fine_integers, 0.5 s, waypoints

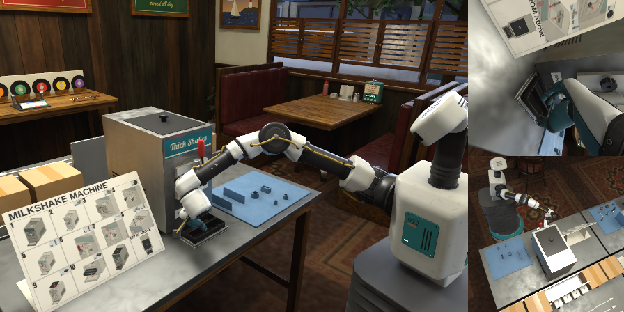R 425 -589 80, -58 -10 -81, 21 -98 -3, 30, tips 15 24 124, 24 70 125, 6 69 125, -10 40 66, -22 39 59. Base. Camera 956 313 759, -56 -75 -36, -81 59 3
42489,-58906,7992,29329,3235,-9600,3006,1533,2439,12420,2390,6959,12543,624,6932,12495,-974,3989,6584,-2160,3896,5945,0,0,0

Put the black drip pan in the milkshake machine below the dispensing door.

40787,-50762,12027,29379,3122,-9647,2999,1526,2411,12419,2382,7024,12505,549,6990,12499,-979,3990,6586,-2142,3889,5946,0,-1,1
